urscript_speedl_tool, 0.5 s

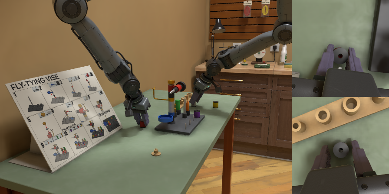R 247 392 1466, -39 88 27, 58 0 81, 42. L -23 398 1165, 22 88 41, 89 0 -46, 26. Base. Camera 424, -1 24 97, 100 3 0

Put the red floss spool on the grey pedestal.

speedl(in_tool([0.000, 0.000, 0.000, 0.00, 0.00, 0.00]), a=5) # right
rq_move(140) # right
speedl(in_tool([0.016, 0.016, -0.083, 0.03, 0.00, -0.05]), a=5) # left
rq_move(198) # left
set_base([0.000, 0.000, 0.000])
